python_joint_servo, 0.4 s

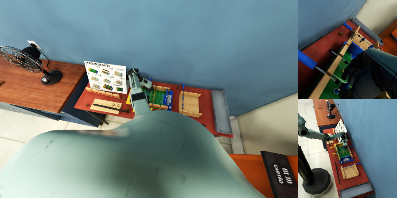R joints -34 40 39 -33 -96 117, 629 232 80, 0 0 -100, 16 -99 0, 22, tips 20 36 149, 31 77 150, 8 77 150, -13 48 80. Torso joints 804. Base. Head 20 62. Camera 91 22 945, 44 16 -88, 34 -94 0
arm.servo_j([-0.602, 0.702, 0.675, -0.577, -1.667, 2.040])
arm.gripper.move(0.022)
arm.move_thumb(0.020, 0.036, 0.149)
arm.move_index(0.031, 0.077, 0.150)
arm.move_middle(0.008, 0.077, 0.150)
arm.move_ring(-0.013, 0.048, 0.080)
torso.move(0.804)
base.move(0.000, 0.000, 0.000)
head.move(0.350, 1.083)

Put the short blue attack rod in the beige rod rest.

arm.servo_j([-0.602, 0.715, 0.619, -0.575, -1.629, 2.064])
arm.gripper.move(0.023)
